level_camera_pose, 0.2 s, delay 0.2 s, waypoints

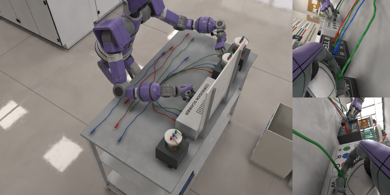R 242 1286 1030, 61 76 -22, 55 -20 81, 3, tips 21 34 105, 19 59 108, 7 45 62, -10 43 56. L 492 1289 1393, 42 77 -48, 54 21 81, 2, tips 19 -36 103, 19 -60 108, 6 -45 63, -10 -43 56. Base. Camera 1331, -3 78 63, 100 3 0
R561821508561576478555480581003t500500500i500500500m500500500r500500500 L623822598542577452554521581002t500500500i500500500m500500500r500500500 B500500500

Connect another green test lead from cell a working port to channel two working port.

R558817510561576478555480581008t499495500i500504499m500499503r500499502 L622819599543577452554521581006t500505502i500497499m500500502r500501502 B499500500
